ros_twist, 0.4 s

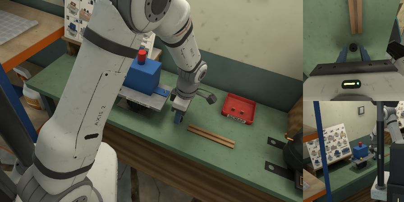R 396 318 25, -1 0 -100, -49 -87 0, 39. Base. Camera 206 -188 648, 11 68 -72, 99 -8 8

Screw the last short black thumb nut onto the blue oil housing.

twist: {linear: {x: -0.001, y: 0.001, z: -0.005}, angular: {x: 0.00, y: 0.00, z: 0.02}}
gripper: {position: 0.019}
cmd_vel: {linear: {x: 0.000, y: 0.000}, angular: {z: 0.000}}
